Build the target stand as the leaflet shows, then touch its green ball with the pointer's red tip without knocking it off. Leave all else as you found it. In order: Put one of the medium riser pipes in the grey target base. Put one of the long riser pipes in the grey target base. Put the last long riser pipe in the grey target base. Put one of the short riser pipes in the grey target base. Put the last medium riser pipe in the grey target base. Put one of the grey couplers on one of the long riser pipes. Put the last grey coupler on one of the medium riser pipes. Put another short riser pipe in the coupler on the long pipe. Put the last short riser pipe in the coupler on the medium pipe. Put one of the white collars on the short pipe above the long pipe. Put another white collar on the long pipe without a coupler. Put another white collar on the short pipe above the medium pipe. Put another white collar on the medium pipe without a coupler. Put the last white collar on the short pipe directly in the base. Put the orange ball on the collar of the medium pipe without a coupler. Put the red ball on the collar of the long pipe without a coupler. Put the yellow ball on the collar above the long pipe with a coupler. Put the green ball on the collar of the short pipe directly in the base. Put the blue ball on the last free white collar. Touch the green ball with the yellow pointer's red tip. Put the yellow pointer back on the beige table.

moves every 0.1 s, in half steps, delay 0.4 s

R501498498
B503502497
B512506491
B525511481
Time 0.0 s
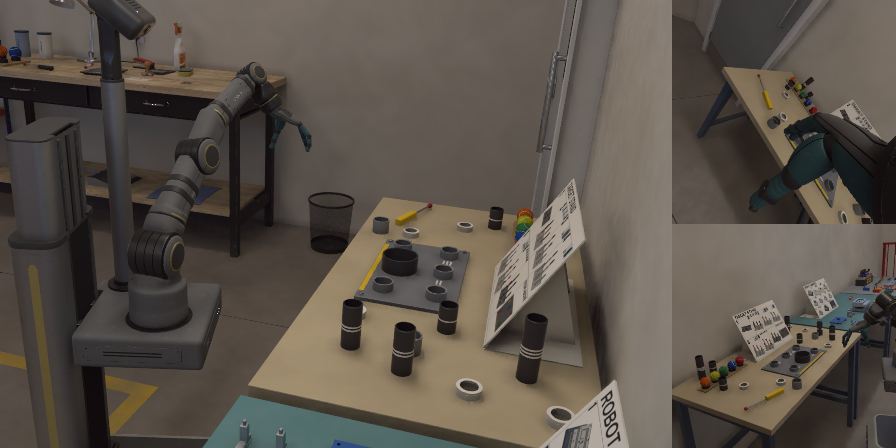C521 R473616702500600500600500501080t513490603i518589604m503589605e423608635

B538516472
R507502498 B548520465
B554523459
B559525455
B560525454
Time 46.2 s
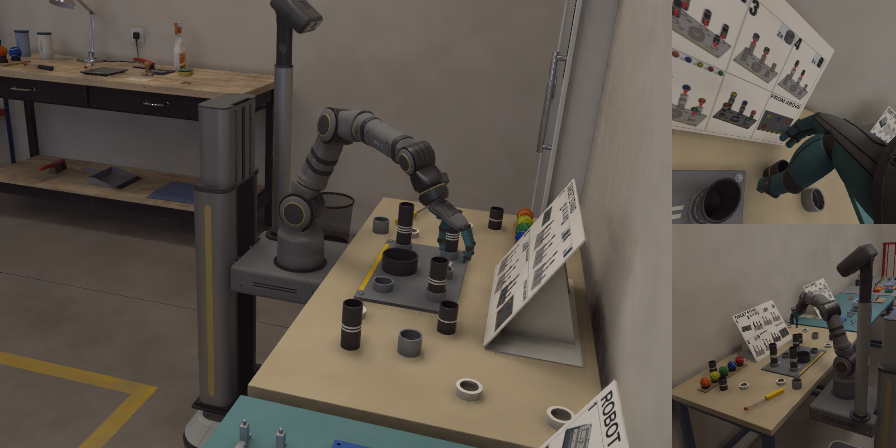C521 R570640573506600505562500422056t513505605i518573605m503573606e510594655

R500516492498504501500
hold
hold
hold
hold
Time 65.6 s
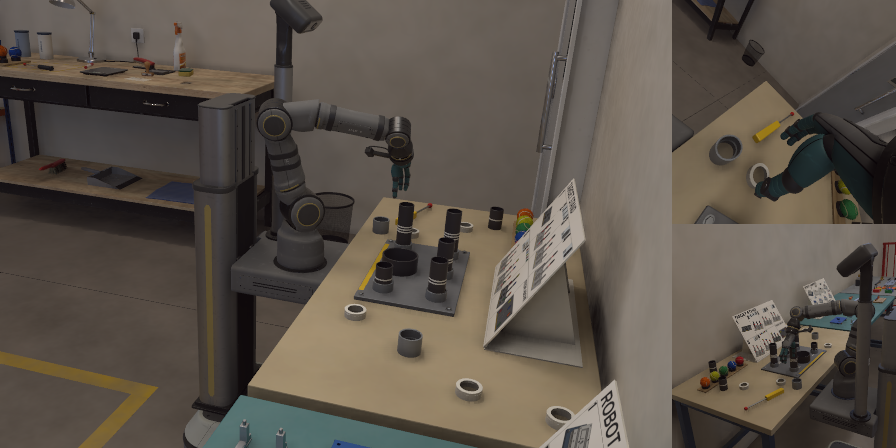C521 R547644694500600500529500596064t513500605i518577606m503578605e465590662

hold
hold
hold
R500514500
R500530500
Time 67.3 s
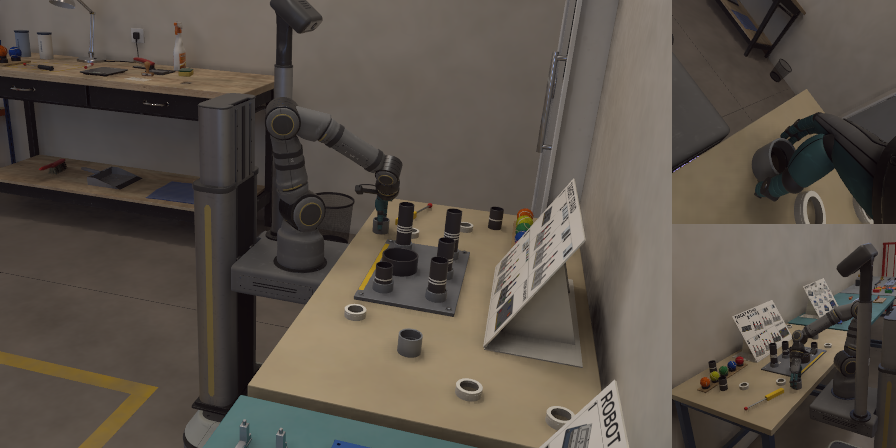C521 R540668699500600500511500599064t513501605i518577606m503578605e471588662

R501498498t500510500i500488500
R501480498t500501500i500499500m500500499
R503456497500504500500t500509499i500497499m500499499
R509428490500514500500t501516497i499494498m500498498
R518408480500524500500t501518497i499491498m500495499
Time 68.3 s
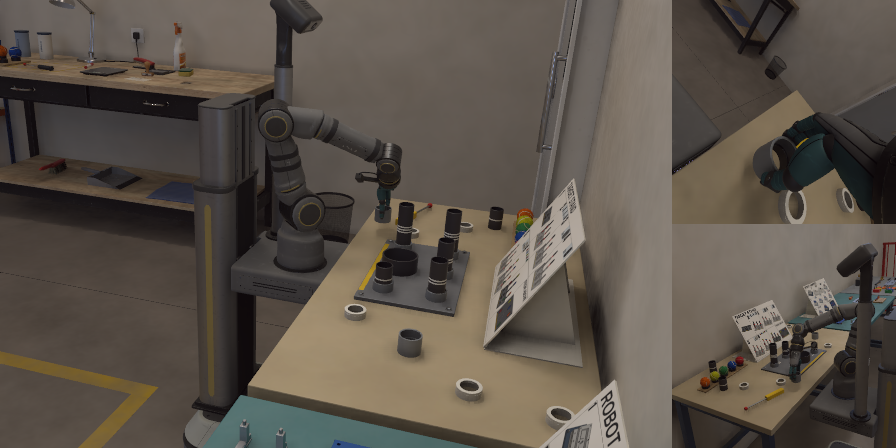C521 R542655697500600500521500598041t513512604i518566605m503566605e464590661

R561428432500542500500
R564436431500542500500
R564440431500542500500
R562448431498544499500
R562454431498544499500
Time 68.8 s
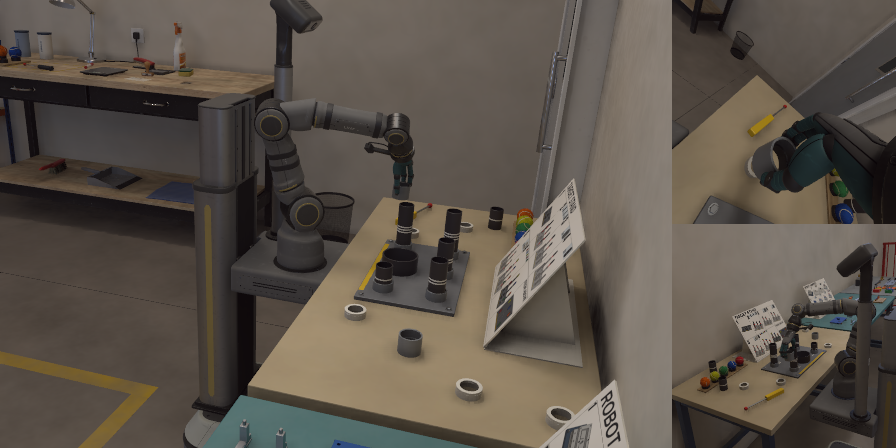C521 R554635684499600500551500586041t513511604i518565605m503564606e467588665

R561462432498542499500
R561468432501542498500
R558478436501542498500
R556488437501544498500
R550508444498542499500
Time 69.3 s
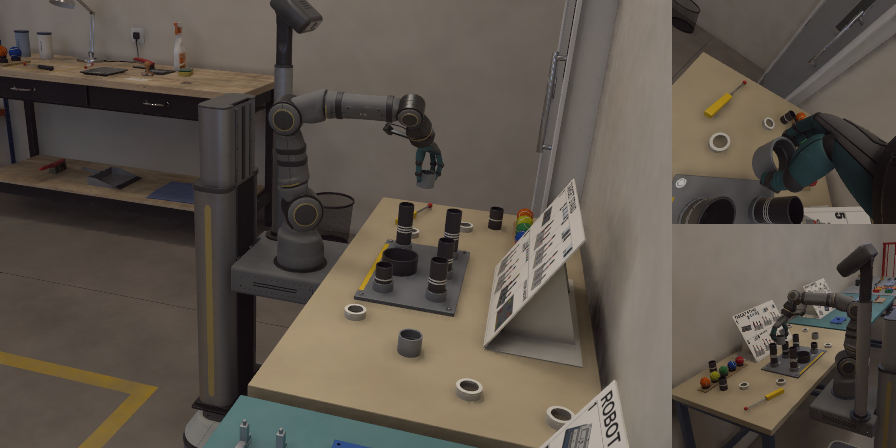C521 R569622669499600500577501564041t513511604i518565605m503564606e477586668

R543526454498540499500
R527542470500530500500
R513546485500520500500
R504534495
hold
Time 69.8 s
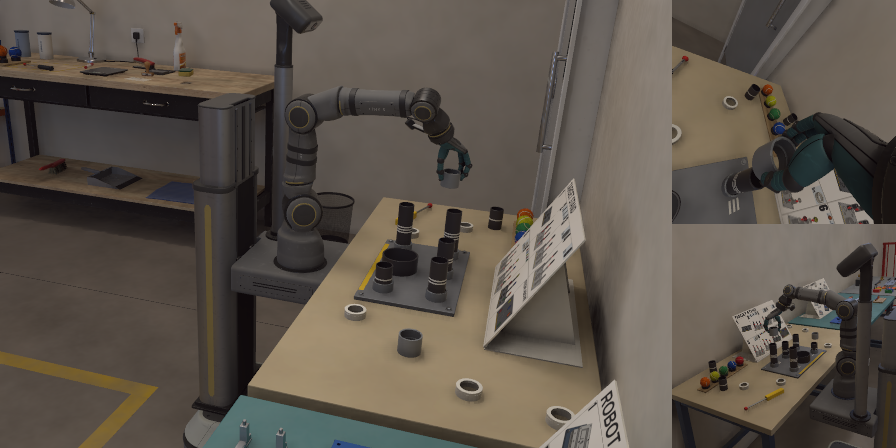C521 R581619655499600500594500535041t513511604i518565605m503564606e487586670

hold
hold
R495514503497500497500
R493528504493500496500
R493536504493500496500
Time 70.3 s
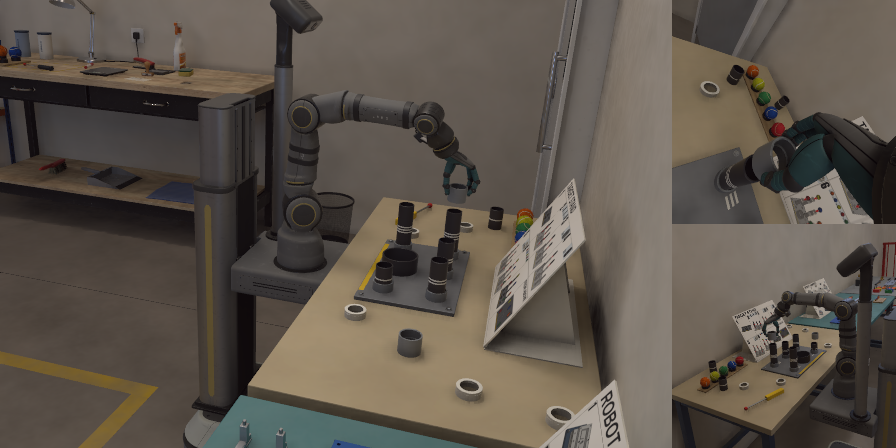C521 R584627652499600501597501524041t513511604i518565605m503564606e486586670

R498532501
R500528500
R501526498
R501526498
R501524498
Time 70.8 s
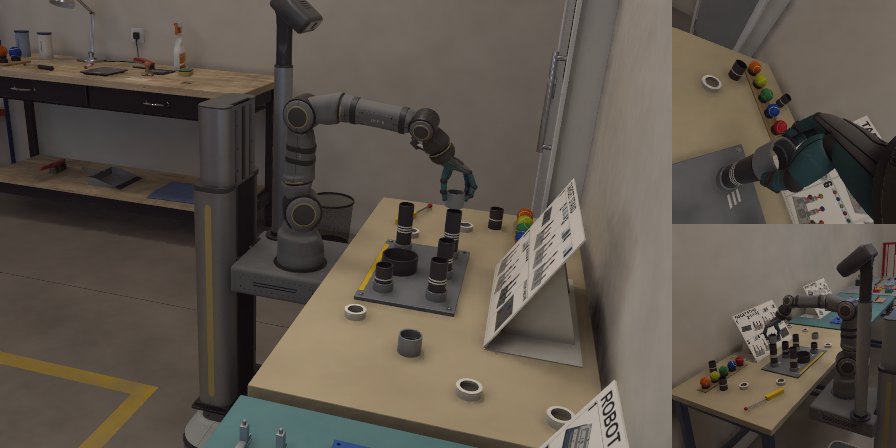C521 R583631653502600497597499524041t513511604i518565605m503564606e483586670

R501522498
R501518498
hold
R500508500
hold
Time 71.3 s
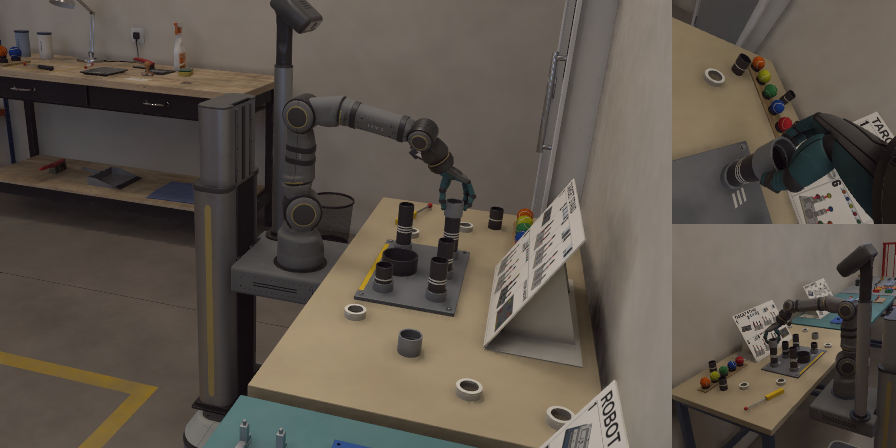C521 R583638653502600497597499524041t513511604i518565605m503564606e483586670

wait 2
R500504500t500509499i499494499m501496499
R500500500t501500500i500500501m500499500
Rt500499500i500501500m500501500
R501500498t500499500i500502500m500502500
Rt500498500i500502499m500503500
Rt500498500i500503500m500503500
Rt500492500i500509500m500509500
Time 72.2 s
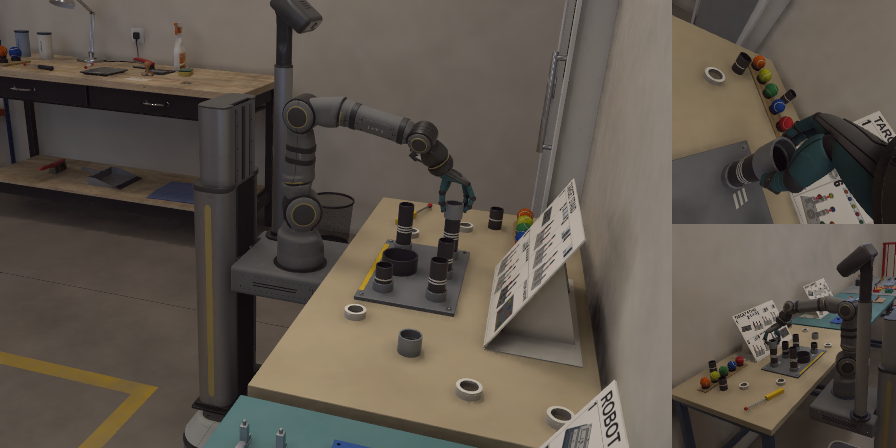C521 R583638653502600497597499524044t513509604i518566606m503565606e483586670

R500496500t500492500i500510500m500511500
R500476500t500494500
R500454494500504500500
R502440463500516500500m501501500
R504440430502530501500
R503456397502538501500
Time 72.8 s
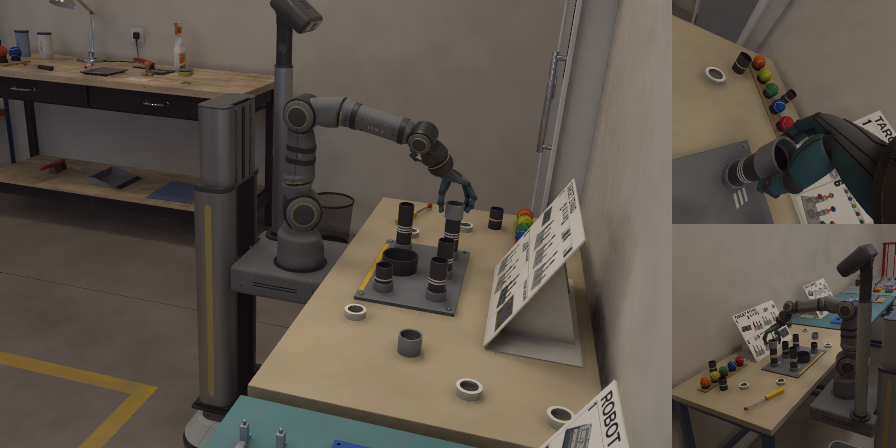C521 R583638653502600497597499524061t513502605i518576606m503575606e483586670

R502476380502538501500
R496494370500536500500
R492502369500534500500
R486508369500534500500
R482512370500532500500
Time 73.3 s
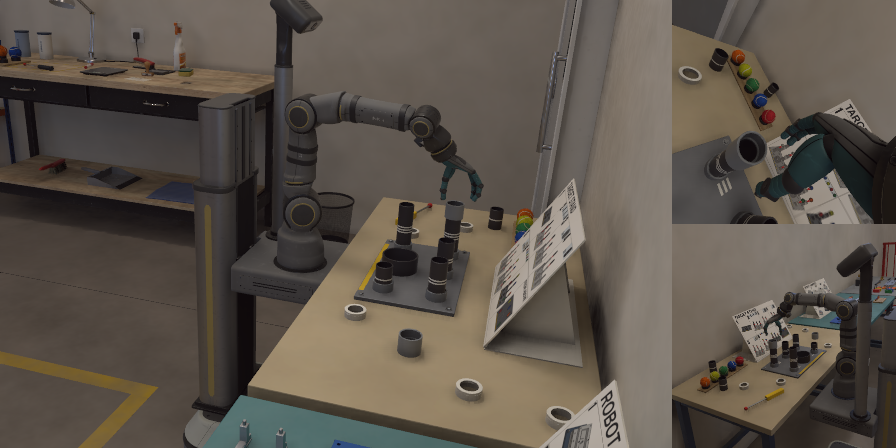C521 R583627643501600498600499509064t513501604i518578605m504578606e486586670

R475518370500532500500
R473520371498532499500
R468524374499532498500e550518473
R463526377499532498500
R458528379500530500500
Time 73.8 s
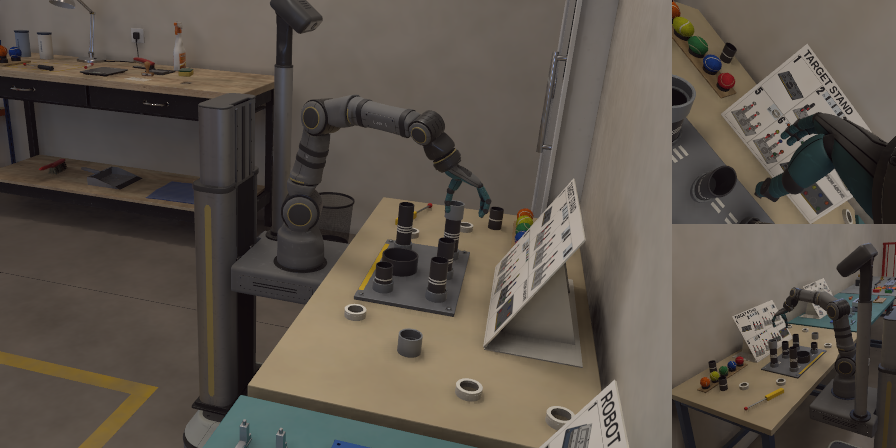C521 R581627610500600499598500480064t513501604i518578605m504578606e499588666

R453530382500530500500
R448532385500530500500
R445534388500532500500
R441538389500532500500
R438542392500532500500
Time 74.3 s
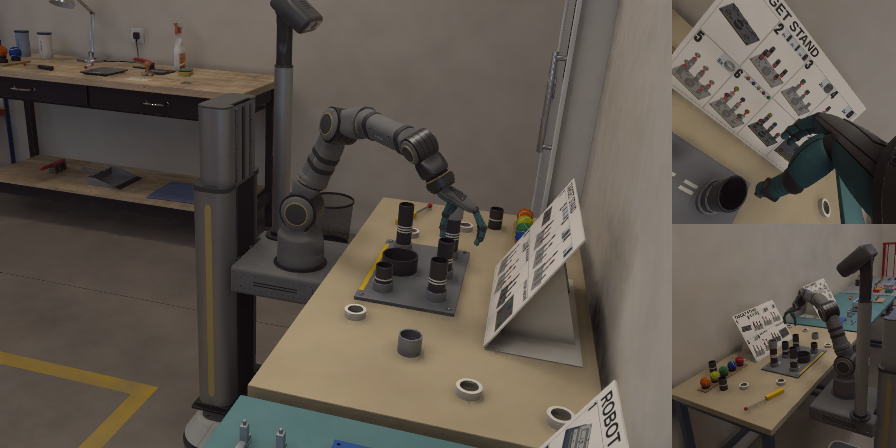C521 R573633582500600499590500456064t513501604i518578605m504578606e510593658

R435546396500530500500
R433550399500532500500
R435556408498532499500
R438560419498532499500
R455558441500528500500
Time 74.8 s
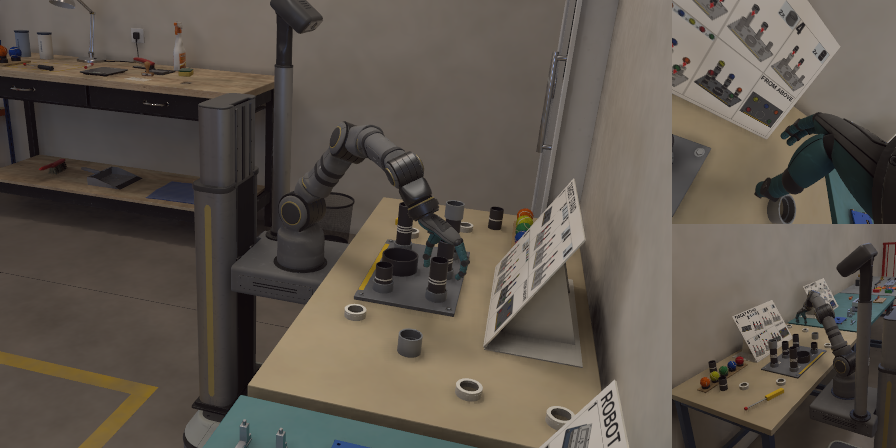C521 R561641559500600500578500438064t513501604i518578605m504578606e514599647

R471552462500522500500e511524482
R486534483500514500500e512514495
hold
hold
hold
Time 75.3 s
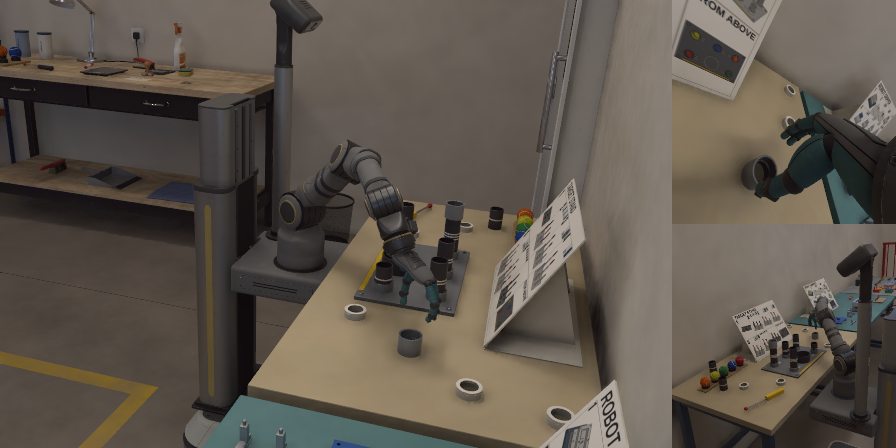C521 R546655538500600501559501419064t513501604i518578605m504578606e515609634

hold
hold
hold
R502498501
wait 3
R504516499
R506532500
R504544499
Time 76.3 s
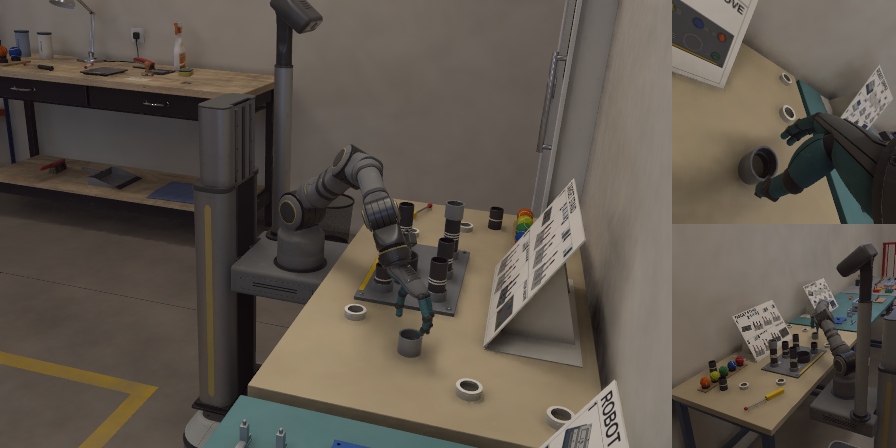C521 R545658537500600500556500417064t513501604i518578605m504578606e516609634

R502546501
R500540500
R500530500
R500516500
R500506500
hold
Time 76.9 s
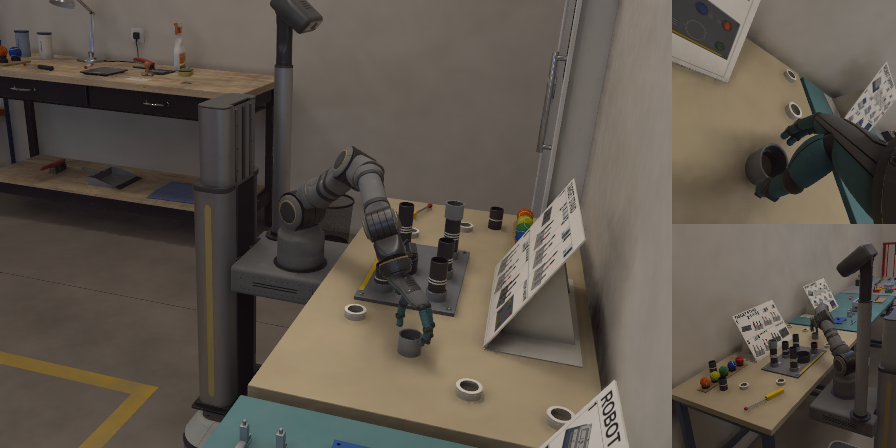C521 R546665537500600501556500417064t513501604i518578605m504578606e517611634

hold
R500500500t500506500i500494500m500495500
R500502500t500511500i500489500m500489500
Rt500512500i500488500m500488500
Rt500512500i500488500m500488500
Rt500511500i500488500m500487500
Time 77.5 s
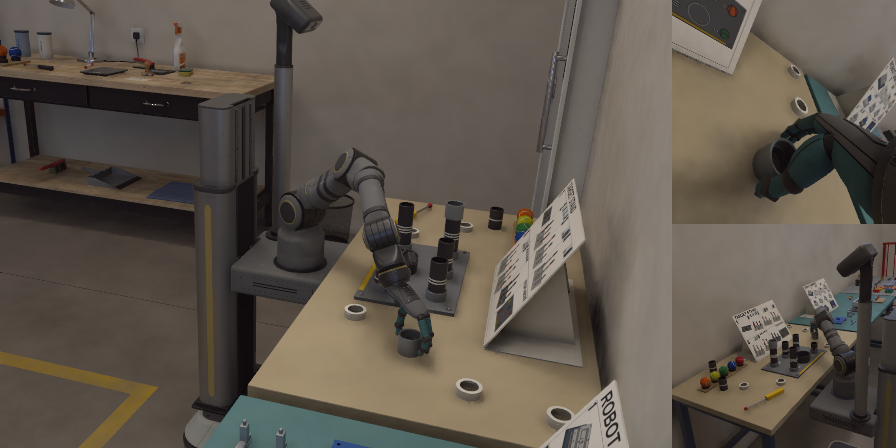C521 R546668537500600500556500417064t513501604i518578605m504578606e517611633

R500496500t500502500i499499500m500499499
R500478500t501509499i499497499m500499499
R501452504t501517497i499494498m500498498
R499424518500496500500t501518497i500491498m500496498
R496406536500494500500t501518497i500488498m500493498
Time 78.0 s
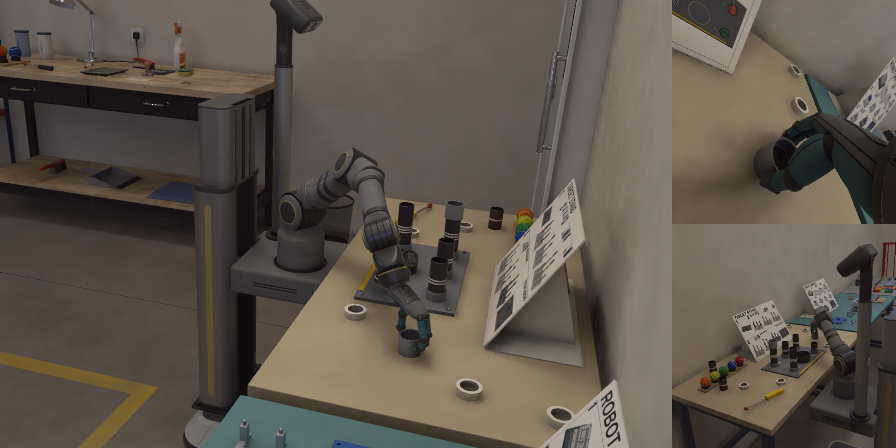C521 R546669537500600500556500417042t513510605i518564606m504564607e517611633

R492402562500490500500t500516497i500487498m500492498
R492408583500490500500
R493422602500488500500i499488498
R499432610500490500500e459436596
R505444618501488502500
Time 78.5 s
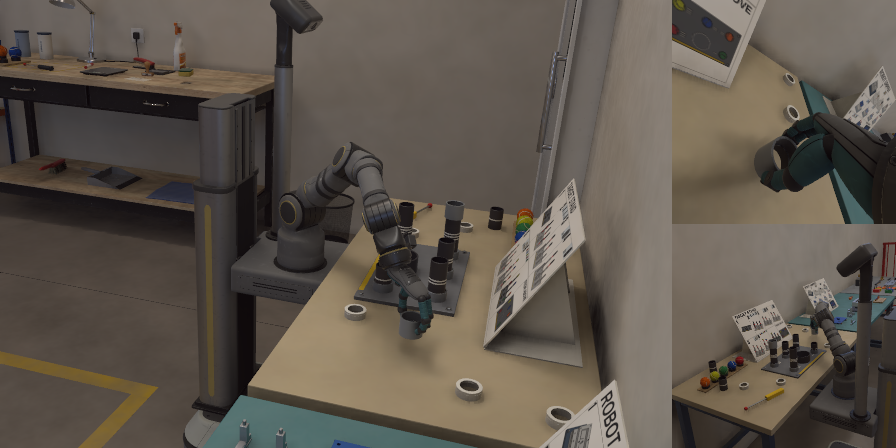C521 R545655541500600500558500418041t513512604i518566605m503566605e514604639

R513452620501488502500
R519460622502488501500
R527468620502488501500
R538474619504488501500
R549476618502488501500
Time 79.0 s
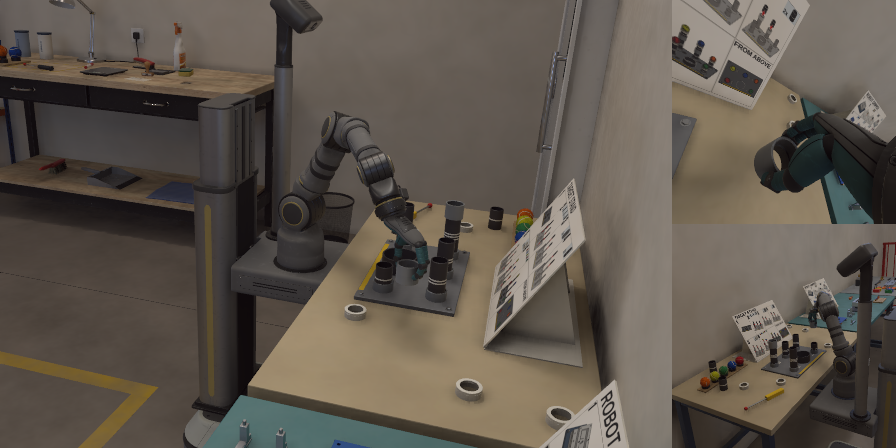C521 R545638564500600499565499424041t512512604i518565605m503565605e503590660

R556480616502488501500
R563484614500488500500
R571490608502486501500
R576496603502486501500
R581504594502486501500
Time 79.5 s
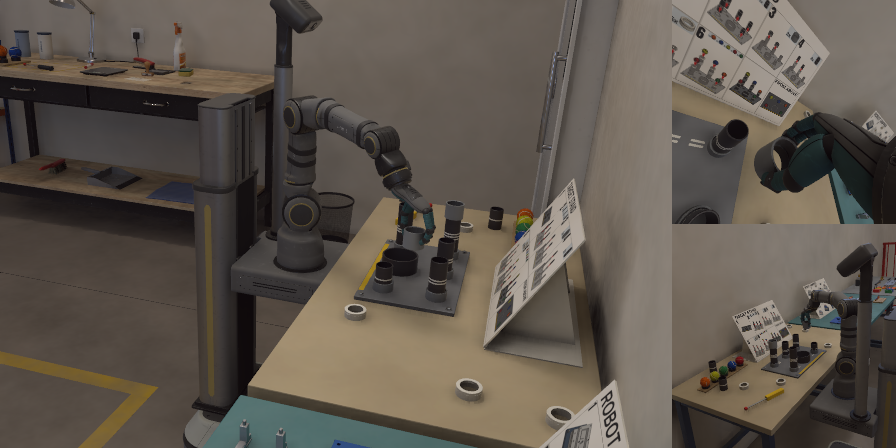C521 R551632589500600500571500429041t512512604i518565605m503565605e482586667

R577512585502488501500
R559524561500490500500
R536532535500492500500
R515526513
hold
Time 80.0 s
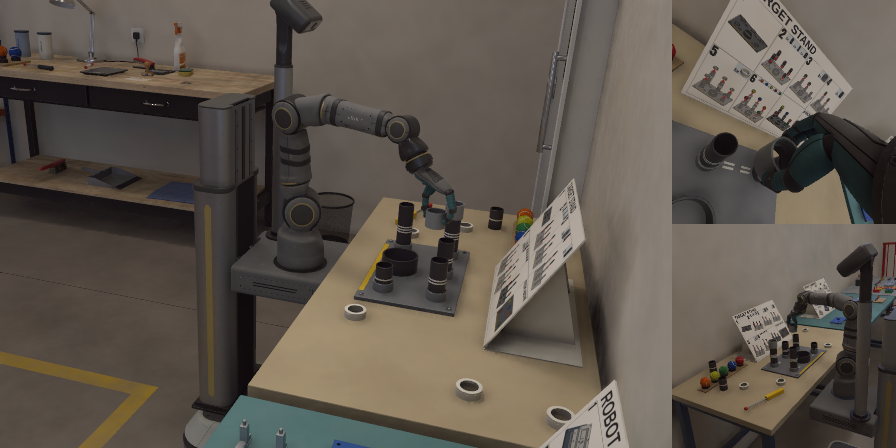C521 R567630614500600500577500437041t512512604i518565605m503565605e478586668

hold
hold
R501500498
hold
R501502498
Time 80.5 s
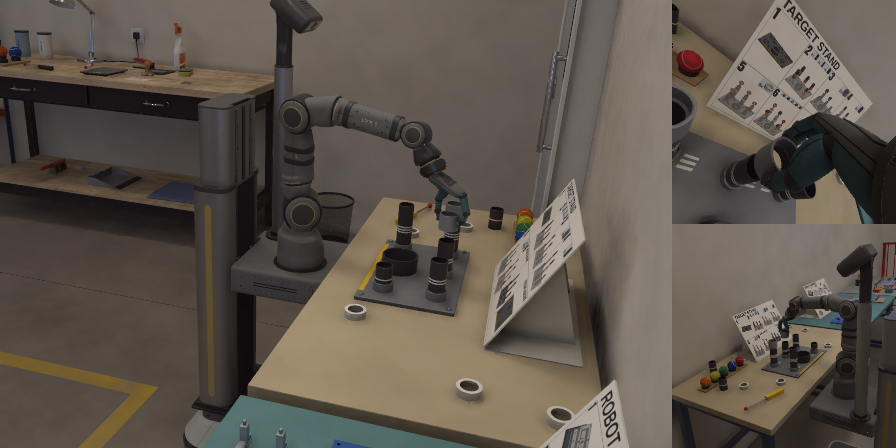C521 R575635622500600500581500441041t512512604i518565605m503565605e482586669

hold
hold
R501500498
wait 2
R501512498504500499500
R500526500507500498500
R500532500
R500530500
R500526500
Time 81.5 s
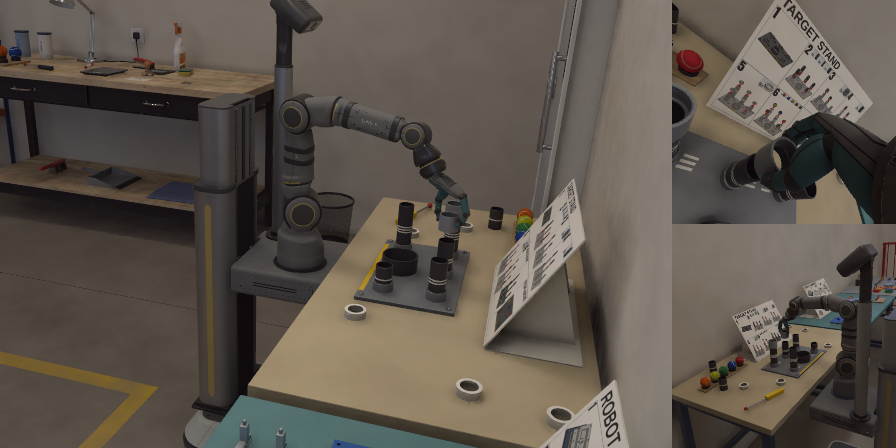C521 R575636622500600500581500441041t512512604i518565605m503565605e482586669

R501524498
R501524498
R501524498
R500522500
R500518500
